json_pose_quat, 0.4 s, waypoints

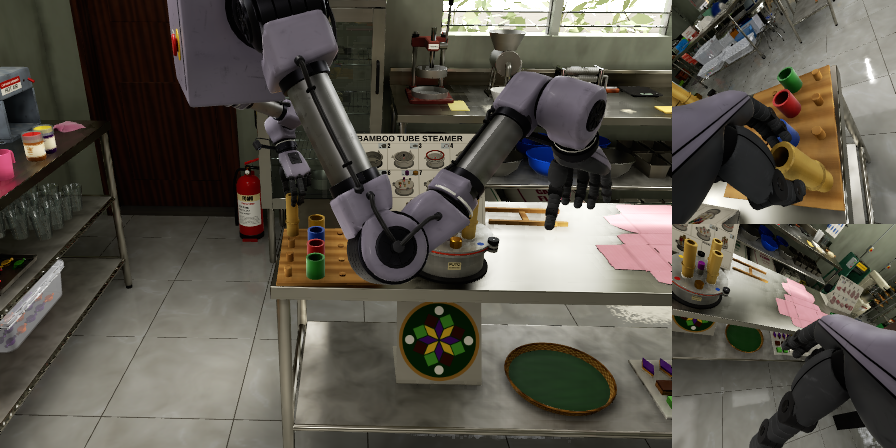R 481 -310 413, 0 0 -100, 82 57 0, 96, tips 15 -12 123, 26 105 124, 5 106 125, -16 106 122, -40 102 103. L 235 542 129, 0 0 -100, -17 98 0, 47, tips 15 -16 124, 23 -78 125, 5 -78 125, -11 -40 66, -27 -38 60. Base. Camera -158 -1032 806, 29 86 -43, 95 -32 0
{"right": {"position": [0.481, -0.310, 0.413], "rotation": [0.001, -0.463, -0.886, -0.001], "gripper": 0.096, "thumb": [0.015, -0.012, 0.123], "index": [0.026, 0.105, 0.124], "middle": [0.005, 0.106, 0.125], "ring": [-0.016, 0.106, 0.122], "little": [-0.040, 0.102, 0.103]}, "left": {"position": [0.235, 0.542, 0.129], "rotation": [0.002, 0.087, -0.996, -0.002], "gripper": 0.047, "thumb": [0.015, -0.016, 0.124], "index": [0.023, -0.078, 0.125], "middle": [0.005, -0.078, 0.125], "ring": [-0.011, -0.040, 0.066], "little": [-0.027, -0.038, 0.060]}, "base": [0.000, 0.000, 0.000]}

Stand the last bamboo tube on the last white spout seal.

{"left": {"position": [0.235, 0.542, 0.130], "gripper": 0.030, "thumb": [0.015, -0.025, 0.124], "index": [0.023, -0.068, 0.125], "middle": [0.005, -0.069, 0.125]}}
